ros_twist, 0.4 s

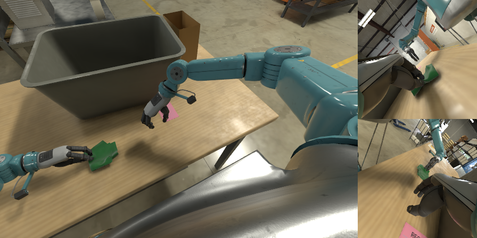R 428 -105 75, -1 -1 -100, -1 100 -1, 39, tips 16 20 124, 21 73 125, 4 73 125. L 432 182 27, -3 -61 -79, 4 79 -61, 0, tips 15 -40 125, 24 -52 126, 4 -51 125. Head -27 55. Camera 100 -33 564, 51 -26 -82, -45 -89 0

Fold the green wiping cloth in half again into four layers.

right_twist: {linear: {x: 0.078, y: 0.199, z: -0.024}, angular: {x: 0.02, y: 0.00, z: -0.54}}
right_gripper: {position: 0.038}
right_thumb: {thumb_x: 0.000, thumb_y: 0.000, thumb_z: 0.000}
right_index: {index_x: 0.000, index_y: 0.000, index_z: 0.000}
right_middle: {middle_x: 0.000, middle_y: 0.000, middle_z: 0.000}
left_twist: {linear: {x: 0.000, y: 0.000, z: 0.000}, angular: {x: 0.00, y: 0.00, z: 0.00}}
left_gripper: {position: 0.000}
left_thumb: {thumb_x: 0.000, thumb_y: 0.000, thumb_z: 0.000}
left_index: {index_x: 0.000, index_y: 0.000, index_z: 0.000}
left_middle: {middle_x: 0.000, middle_y: 0.000, middle_z: 0.000}
head: {pan: 0.00, tilt: 0.00}
